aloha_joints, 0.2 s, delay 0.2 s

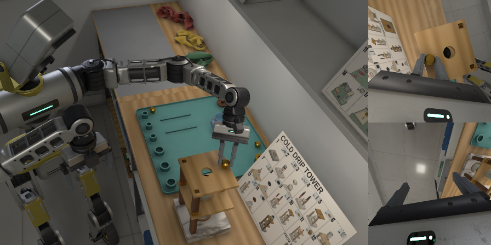R joints 105 11 -75 86 -76 108 -100, 403 4 361, 0 0 -100, 0 100 0, 110. L joints 94 60 -80 64 108 -82 134, 564 386 293, 32 -39 -86, -78 -63 0, 25. Torso joints 442. Base. Camera 1059 -234 1205, -54 48 -69, 63 77 4
[1.634, 1.041, -1.390, 1.124, 1.877, -1.428, 2.344, 0.23, 1.826, 0.191, -1.309, 1.506, -1.327, 1.889, -1.753, 1.00, 0.442, 0.000, 0.000, 0.000]

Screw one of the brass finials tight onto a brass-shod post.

[1.632, 1.042, -1.390, 1.126, 1.877, -1.425, 2.344, 0.36, 1.826, 0.191, -1.309, 1.506, -1.328, 1.888, -1.753, 1.00, 0.442, 0.000, 0.000, 0.000]
